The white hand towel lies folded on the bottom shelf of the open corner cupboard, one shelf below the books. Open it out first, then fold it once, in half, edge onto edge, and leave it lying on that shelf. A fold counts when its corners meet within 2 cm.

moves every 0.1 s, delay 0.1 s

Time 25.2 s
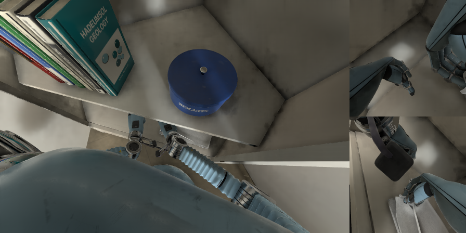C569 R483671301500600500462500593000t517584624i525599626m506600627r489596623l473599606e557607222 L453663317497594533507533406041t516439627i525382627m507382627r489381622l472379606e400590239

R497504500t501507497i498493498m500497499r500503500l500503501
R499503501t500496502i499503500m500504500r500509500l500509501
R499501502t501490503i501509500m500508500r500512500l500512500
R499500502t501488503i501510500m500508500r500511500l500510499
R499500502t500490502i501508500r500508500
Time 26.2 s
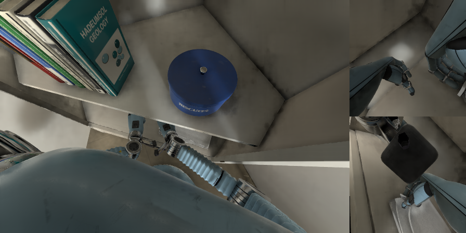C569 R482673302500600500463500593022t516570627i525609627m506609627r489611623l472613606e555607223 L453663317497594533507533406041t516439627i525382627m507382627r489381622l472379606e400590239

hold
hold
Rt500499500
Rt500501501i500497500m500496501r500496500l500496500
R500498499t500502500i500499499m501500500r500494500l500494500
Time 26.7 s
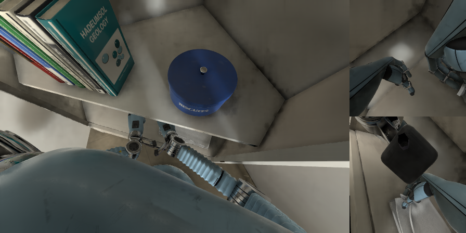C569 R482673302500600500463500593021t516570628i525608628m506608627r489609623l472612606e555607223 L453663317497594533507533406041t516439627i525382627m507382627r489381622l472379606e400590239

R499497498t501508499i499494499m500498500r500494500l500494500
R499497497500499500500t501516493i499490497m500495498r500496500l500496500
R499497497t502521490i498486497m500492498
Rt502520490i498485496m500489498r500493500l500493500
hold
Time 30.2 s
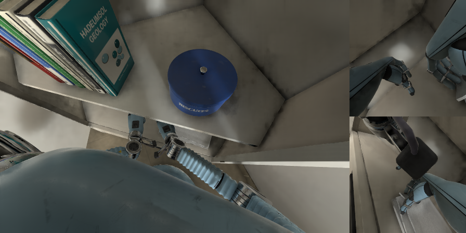C569 R481673300500600500462500593050t516556628i525623627m506623628r489624623l472626607e555607221 L453663317497594533507533406041t516439627i525382627m507382627r489381622l472379606e400590239

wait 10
R501497500
R502493501
R503492502
R503493502
hold
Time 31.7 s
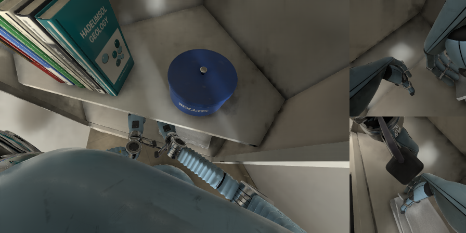C569 R482670300500600500462500593050t516556628i525623627m506623628r489624623l472626607e557606222 L453663317497594533507533406041t516439627i525382627m507382627r489381622l472379606e400590239

hold
R500500500
hold
hold
R496500502
R492501505
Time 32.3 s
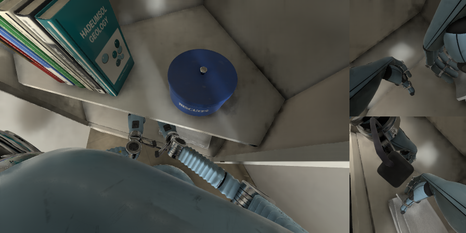C569 R482670301500600500462500593050t516556628i525623627m506623628r489624623l472626607e556607222 L453663317497594533507533406041t516439627i525382627m507382627r489381622l472379606e400590239

R491502506
R492503505e492500508
R494505504e493500506
R496507503e494501503
R497509502e494501502
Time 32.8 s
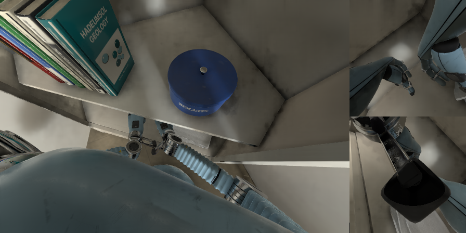C569 R478672304500600500462500593050t516556628i525623627m506623628r489624623l472626607e552607225 L453663317497594533507533406041t516439627i525382627m507382627r489381622l472379606e400590239

R498509501
R500506501
R500502500
R499500498
R499500495
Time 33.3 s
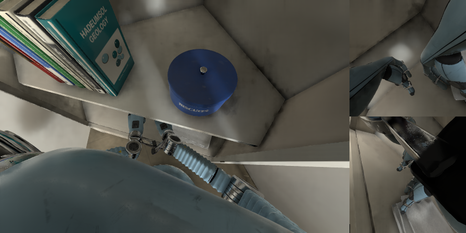C569 R477675304500600500462500593050t516556628i525623627m506623628r489624623l472626607e551607225 L453663317497594533507533406041t516439627i525382627m507382627r489381622l472379606e400590239

R498500494
R498500494
R498500494
R498501494
Rt500498500
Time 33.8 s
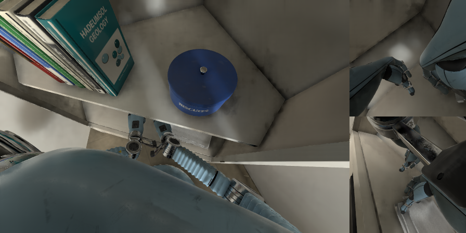C569 R476675301500600500462500593050t516556628i525623627m506623628r489624623l472626607e550608223 L453663317497594533507533406041t516439627i525382627m507382627r489381622l472379606e400590239

R500499499
R501494499
R502490499
R503490500t499500500
R505491501t500501500
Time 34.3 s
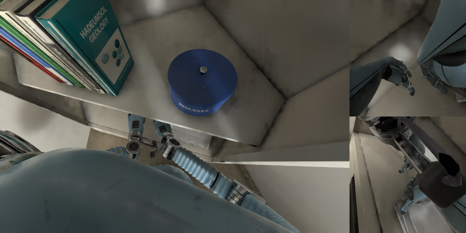C569 R477672300500600500462500593051t516555628i525623627m506623628r489624623l472626607e552607222 L453663317497594533507533406041t516439627i525382627m507382627r489381622l472379606e400590239

R507493501
R510495502
R512497503
R512498503
R508499502
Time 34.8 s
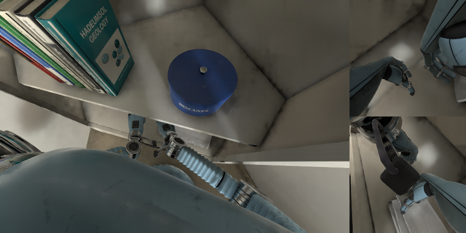C569 R482669301500600500462500593051t516555628i525623627m506623628r489624623l472626607e557606222 L453663317497594533507533406041t516439627i525382627m507382627r489381622l472379606e400590239

hold
hold
R501500502500503499500t500505500i500495500m500495500r500495500l500496500
R503501504500505499500
R503502504500505500500i500495500m500495500r500495500l500496500e495501500
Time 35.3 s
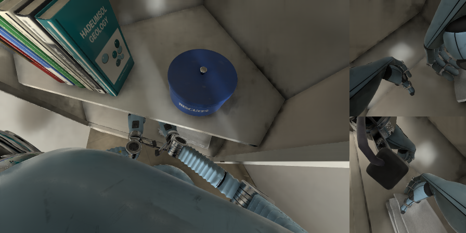C569 R484670302500600500466500594043t516559628i525619627m506619628r489620623l472623607e556607222 L453663317497594533507533406041t516439627i525382627m507382627r489381622l472379606e400590239

R503504504500504500500i500499500m500499500
R502506503500503500500t500507499i499495499m500498499
R501508502t500501500i500498500r500494500l500494500
R500509501t500505500i500495500m500497500r500493500l500493500
R500509500t500504500i500496500m500496500r500493500l500493500
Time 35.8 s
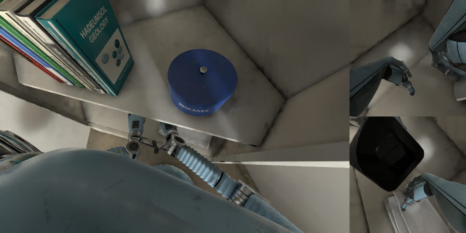C569 R485673304500600500470500595036t516563627i525615627m506617627r489615623l472618607e554607222 L453663317497594533507533406041t516439627i525382627m507382627r489381622l472379606e400590239

R500506499t500503499i500497500m500497500
Rt500504499i500495500m500494500r500493500l500493500
Rt500503499
Ri500498500
Rt500501500i500501500m500499500r500500499l500501500
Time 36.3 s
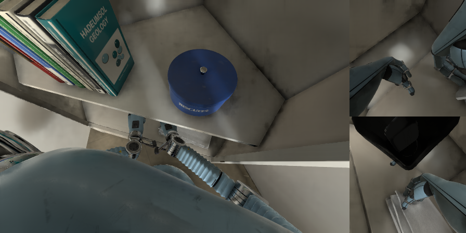C569 R485675304500600500470500595025t516568626i525608627m506610627r489606623l472608607e553607222 L453663317497594533507533406041t516439627i525382627m507382627r489381622l472379606e400590239

Rt500498500i500503500m500502500r500505500l500506500
Ri500504500m500503500r500507500l500508500
Rt500498500r500507500
Rt500498500m500502501r500505500
Rt500503501i500496500m500496500r500498500l500497500
Rt500505500i500498500m500499500r500494500l500494500
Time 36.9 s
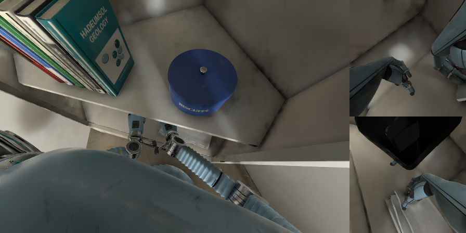C569 R485675304500600500470500595029t516566626i525612627m506613627r489613622l472616607e553607222 L453663317497594533507533406041t516439627i525382627m507382627r489381622l472379606e400590239

Rt501513498i499492499m500496500r500494500
Rt502521495i499487498m500493499r500495500l500495500
Rt502520494i499487497m500492498
Rt501516494i499490497m500492498r500496500l500497500
Rt501509493i499493498m500494499r500496500l501497500
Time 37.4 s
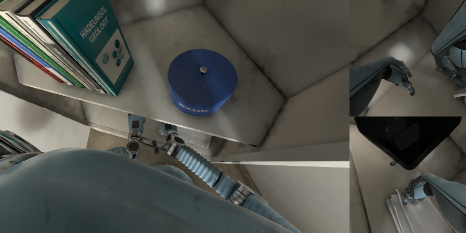C569 R485675304500600500470500595000t517587623i524599625m506605625r489606622l472608607e553607222 L453663317497594533507533406041t516439627i525382627m507382627r489381622l472379606e400590239

Rm500495500r500496500l501497500
Rt501508496i499490499m500492500r500492500l500493500
Rt501508498
hold
Rt502509496i499490497m500496499
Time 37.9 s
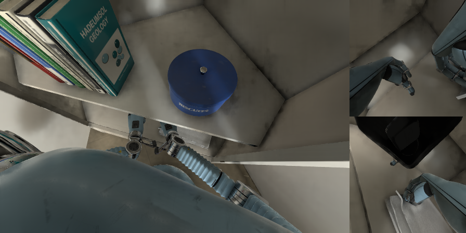C569 R485675304500600500470500595000t516590621i524597626m506598626r489599622l472601607e553607222 L453663317497594533507533406041t516439627i525382627m507382627r489381622l472379606e400590239

R501499500r500498500l500499500
R503494500t503511495i498488496m500495499r500497500l500497500
R504489500501500500500r500496500
R505487500m499495499l501497500
R505486500501499500500t502511494i498487496
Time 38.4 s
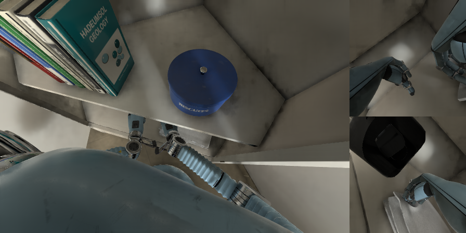C569 R486672304500600501470500595000t516591622i524597626m507596626r489594622l472597607e555607221 L453663317497594533507533406041t516439627i525382627m507382627r489381622l472379606e400590239

R505486500t503514492i498483496m499491498r500497500l500496499
R504487500t503514492m500491498r500497500
R502492500t503514492i498484495l500498500
R501497500501500500500t503515491i497485494m500490497
Rt501492503i499502500m500498500r500504500l500504500
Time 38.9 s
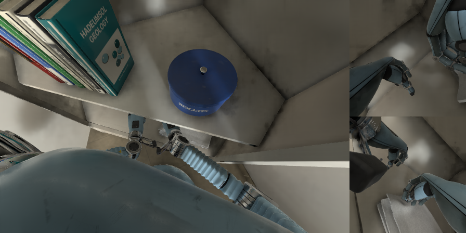C569 R488666304500600501469499595000t516592621i526590627m506595627r489590622l472593606e559606220 L453663317497594533507533406041t516439627i525382627m507382627r489381622l472379606e400590239

R500500500r500504500
R500500500t502513493i496494497m500491497
Rt502512494i498493497m500493498r500502500l500502500
R499501499500502500500t501497501i501506500m500504500r500510501l499510502
R499503499499503500500t499474506i502525503m499515502r500521501l499518503
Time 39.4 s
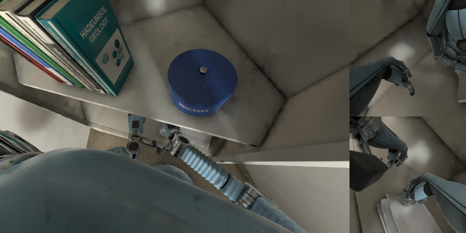C569 R488666304500600502469498595000t515592621i525589626m507596628r489594622l472597606e559606220 L453663317497594533507533406041t516439627i525382627m507382627r489381622l472379606e400590239

R499503500499503500500t497466506i503530503m499529500r500527500l500520501
R499503500500503500500t499466504i502525501m500525500l500521498
R498503499500503500500t501481501i499515499r500512499l501514497
R499503499499503500500t502490500l501508498
R499503500499504500500t502499499i498504499
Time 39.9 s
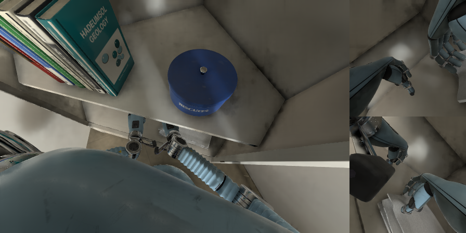C569 R487668303500600501475499597055t514552631i527624629m506625628r489625623l472627606e554607218 L453663317497594533507533406041t516439627i525382627m507382627r489381622l472379606e400590239

R499502500t501502498i499500499m500500499r500500499
R500501500500502500500t501500500i499501499m500501499r500501500l500502500
R500502500
R500504500500500500500
R500507500
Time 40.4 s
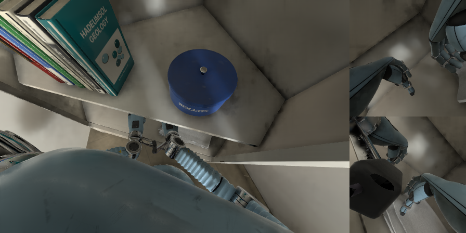C569 R487669303500600500479500598058t516552628i525626628m506626627r489627623l472630606e552608218 L453663317497594533507533406041t516439627i525382627m507382627r489381622l472379606e400590239

R500508500
R500508500
R500509500
R500508499
R500504499
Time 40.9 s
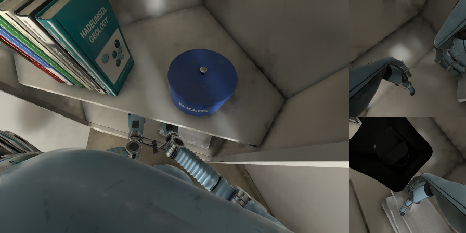C569 R487673303500600500479500598058t516552628i525626628m506626627r489627623l472630606e550608218 L453663317497594533507533406041t516439627i525382627m507382627r489381622l472379606e400590239

hold
Rt500501500i500498500m500498500r500498500l500497500
Rt500504500i499496500r500494500l500494500
Rt500513500i499490500m500495500
Rt501522498i499485499m500492499r500495500l500496500
Rt501520498i499487499m500491499r500496500l500496500
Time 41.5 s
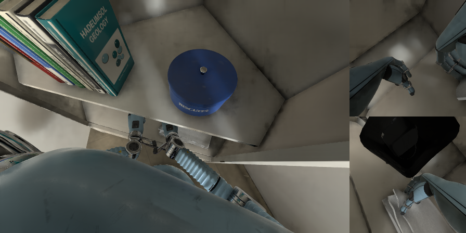C569 R487674303500600500479500598045t516559628i524619628m506623627r489622623l472624606e550608217 L453663317497594533507533406041t516439627i525382627m507382627r489381622l472379606e400590239

Rt501521496i499484498m500485499r500490500l500490500
Rt500511497i500490499r500487500l500488501
R500501500t500503499i500496500m500493500r500491500l500492500
Rt500492501i501506501m500502501r500501500l500501500
Rt500485502i501512501m500507501r500508500l500508500
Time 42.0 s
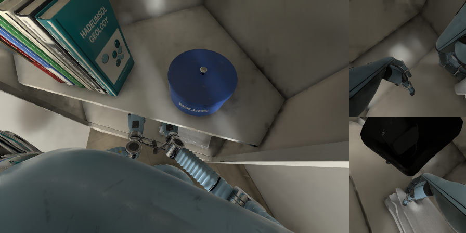C569 R487674303500600500479500598013t516577625i524605626m506609626r489609623l472612606e550608217 L453663317497594533507533406041t516439627i525382627m507382627r489381622l472379606e400590239

Rt500484502i501512501m500508501r500509500l500509500
Rt500485499m500507500r500507500
Rt500490499m500505500r500505500
Rt500493499
Rt500500498
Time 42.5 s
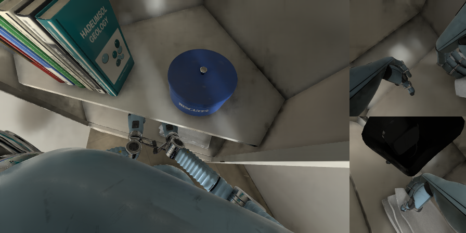C569 R487674303500600500479500598041t516560627i525618628m506618627r489619622l472621606e550608217 L453663317497594533507533406041t516439627i525382627m507382627r489381622l472379606e400590239

Rt501505498
Rt501506499m501500501
Rt500503500r499500500
Rt500498500
Rm500499501r500499500
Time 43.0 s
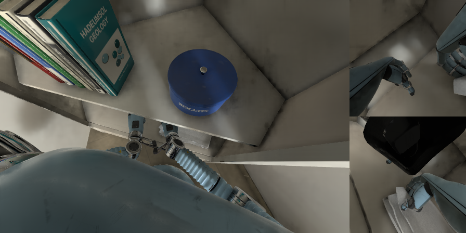C569 R487674303500600500479500598039t517563625i525618628m507619628r488620622l472621606e550608217 L453663317497594533507533406041t516439627i525382627m507382627r489381622l472379606e400590239

Rm500499500r500499500
Rr500499500
Rt500502499m499499500r500499500
Rt500501499
Rt500503500
Rm500499500
Rt500501501r500499500
Rt499497500
hold
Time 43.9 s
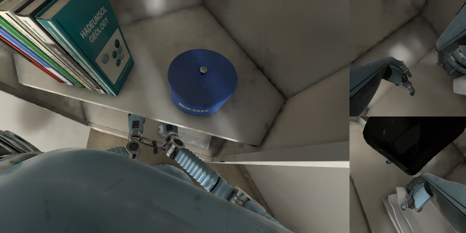C569 R487674303500600500479500598038t517563625i525618628m506618628r488618622l472621606e550608217 L453663317497594533507533406041t516439627i525382627m507382627r489381622l472379606e400590239

hold
Rm500499499
Rt500503499
Rt501504500
Rt500502500r501500500
Rt500498501
hold
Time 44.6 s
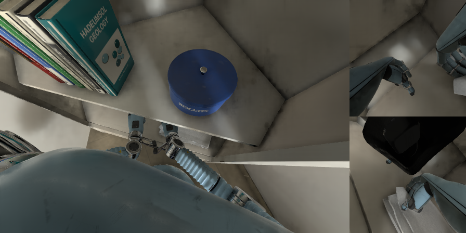C569 R487674303500600500479500598038t516562625i525618628m506617627r489618622l472621606e550608217 L453663317497594533507533406041t516439627i525382627m507382627r489381622l472379606e400590239

Rr500501500
Rm500499501
Rt501502499
hold
Rt500500499r499500501
Rt500499500
Rt500501501m500500499
Rm500500499
Rt500501501r500501500
Rt500497500m500500501
hold
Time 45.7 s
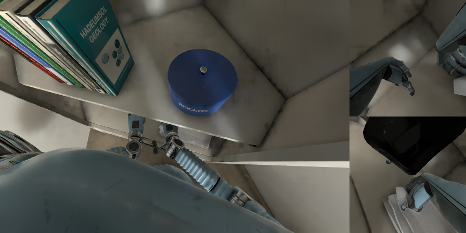C569 R487674303500600500479500598038t517563625i525618628m506618627r488618623l472621606e550608217 L453663317497594533507533406041t516439627i525382627m507382627r489381622l472379606e400590239

hold
hold
Rt500502499
Rr500500499
Rt500503500
Rt500501501
Rt500498501
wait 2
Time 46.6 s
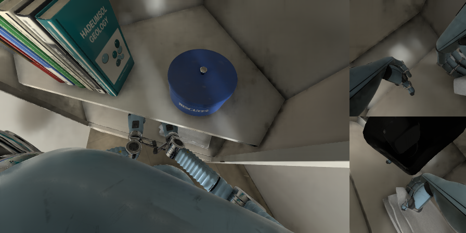C569 R487674303500600500479500598039t517561625i525618628m506618628r488618622l472621606e550608217 L453663317497594533507533406041t516439627i525382627m507382627r489381622l472379606e400590239

Rt500505499i500495500m500495500r501495501l500495500
Rt500505499i500497500m500496500r501497501l500497500
Rt500505499m500496499r500497501
Rt500501500r500499500
hold
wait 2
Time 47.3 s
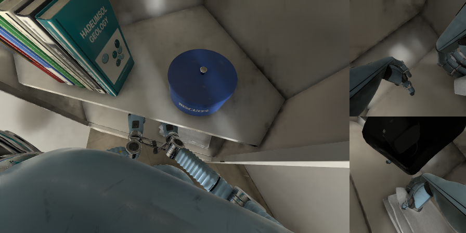C569 R487674303500600500479500598032t517566624i525615628m506614627r489614623l472618606e550608217 L453663317497594533507533406041t516439627i525382627m507382627r489381622l472379606e400590239

Rm500500501r500501500
hold
Rr499501500
hold
Rm500501500
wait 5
Rr501501500
Rt501500500
hold
hold
hold
hold
Rr499500500
hold
hold
Rt499500500
hold
Rm500500499
hold
hold
Rm500501500
Rr501500500
hold
Rm500500501
hold
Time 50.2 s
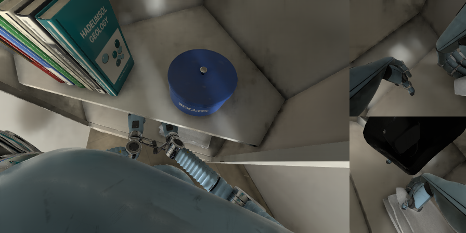C569 R487674303500600500479500598032t517566624i525615628m507615628r489615622l472618606e550608217 L453663317497594533507533406041t516439627i525382627m507382627r489381622l472379606e400590239

Rt501500500r500499500
Rm500500501
hold
Rr499500500
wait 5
Rt499500500
hold
hold
Rm500501500
hold
Rt500502499i500496500m500497500r501497501l500497500
Ri500497500m500497499
Rt501504499m500496499
Rt500502500r500498500
Rt500499501m500498500
Rt500497501
hold
Rr499500499
Rt500502499
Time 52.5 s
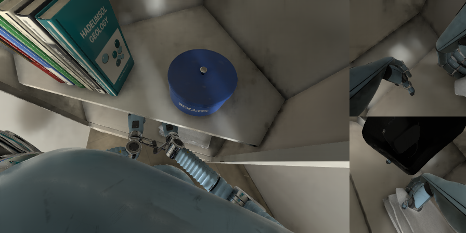C569 R487674303500600500479500598027t517568624i525612628m507611627r488612622l472615606e550608217 L453663317497594533507533406041t516439627i525382627m507382627r489381622l472379606e400590239

Rt500502499m500500501
Rt500503500r500501500
Rt500502500
Rt500501500
hold
hold
hold
hold
hold
Rr501500500
hold
hold
Rm500500499
Rt501500500
Rr499500501
hold
Rm500500501
hold
Rr500501500
hold
Rt499500500
hold
hold
Rr500500499
Rm499501500
hold
hold
hold
Rm501500500
Rt501500500
hold
Rr500500501
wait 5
Rm500499501
Rt499500500r501499500
Rm500499500
hold
Rt499497502i500497500m500497500r500497500l501497500
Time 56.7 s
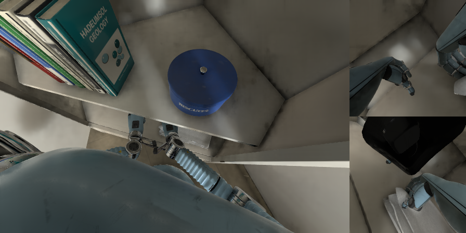C569 R487674303500600500479500598026t516568624i525612628m507611628r489612623l472615606e550608217 L453663317497594533507533406041t516439627i525382627m507382627r489381622l472379606e400590239

Rt500504502m500496500
R500501500t500504503r499497500
Rt500507500m500499500r499495500l500496500
Rt500510498i500497500m500499500r500494500l500494500
Rt501514496i499494499m500497499
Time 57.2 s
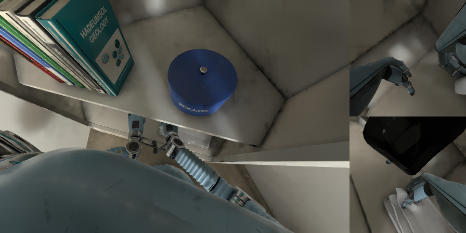C569 R487674303500600500479500598020t516572627i525609628m507609628r488607623l473610606e550608217 L453663317497594533507533406041t516439627i525382627m507382627r489381622l472379606e400590239

Rt501517495i499491498m500495499
Rt502516494i499491498m500494499
Rt501511496r500497500l500498500
Rt501507497i499495499
Rt501505499i500496500m500497500l500498500
